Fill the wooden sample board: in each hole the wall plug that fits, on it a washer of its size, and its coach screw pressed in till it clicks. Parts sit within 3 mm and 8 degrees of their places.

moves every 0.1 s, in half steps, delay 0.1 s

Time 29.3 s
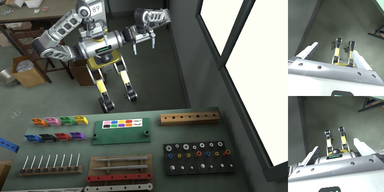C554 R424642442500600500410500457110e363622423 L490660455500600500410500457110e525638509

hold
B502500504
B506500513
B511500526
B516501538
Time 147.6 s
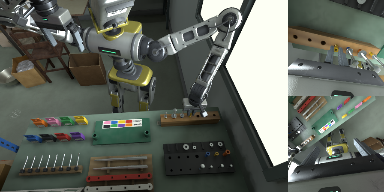C554 R426587372500600500406500533110e369567401 L553700361500600500400500496015e576588398

L498510499
L498510499
L498510499
hold
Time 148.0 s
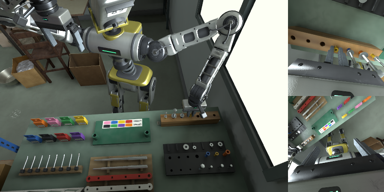C554 R426587372500600500406500533110e369567401 L552702361500600500400500496015e576589397

L500500500
hold
hold
hold
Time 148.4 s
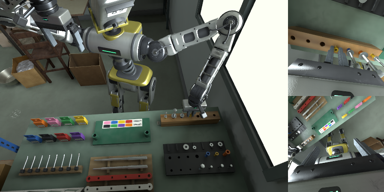C554 R426587372500600500406500533110e369567401 L552702361500600500400500496015e576589397

hold
hold
L500500500500500500515
L500500500500500500512
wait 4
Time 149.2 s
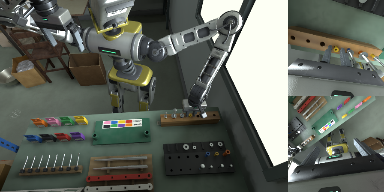C554 R426587372500600500406500533110e369567401 L552702361500600500400500496027e576589397

L500496500
L500488500
L500478491
L500472476
L502476457
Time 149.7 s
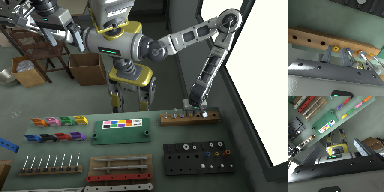C554 R426587372500600500406500533110e369567401 L552700360500600500400500496027e576588398

L508490435
L519500425
L537502431
L551500438500500500506
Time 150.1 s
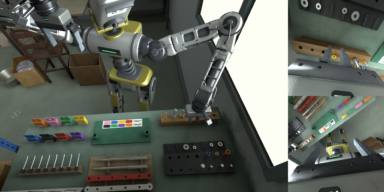C554 R426587372500600500406500533110e369567401 L555697348500600500400500496027e577592394

L556500442
L557500443
L559500444
L559498444
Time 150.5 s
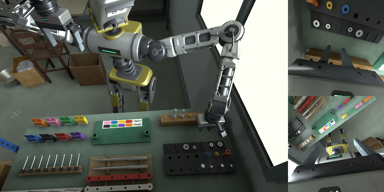C554 R426587372500600500406500533110e369567401 L568697333500600501400500496033e579599389

L558500446
L557500445
L557502445
L547504447
